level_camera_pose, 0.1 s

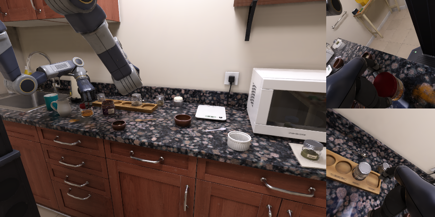R -192 216 1005, 1 100 -2, 53 1 85, 79, tips 15 -1 124, 23 94 126, 6 94 125, -10 40 66, -21 39 60. L -432 315 930, 1 100 0, -64 1 76, 57, tips 15 -9 125, 24 -82 125, 6 -81 125, -10 -42 56, -22 -42 51. Base. Camera 409, 0 35 94, 100 1 0
R452554501501600498553501585079t500500500i500500500m500500500r500500500l500500500 L392579482501600500436501576057t500500500i500500500m500500500r500500500l500500500 B500500500

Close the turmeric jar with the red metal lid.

R452554501501600498553501585080t500499500 L399573482501600500436501577042t502463492i498520497m500517496r500501501
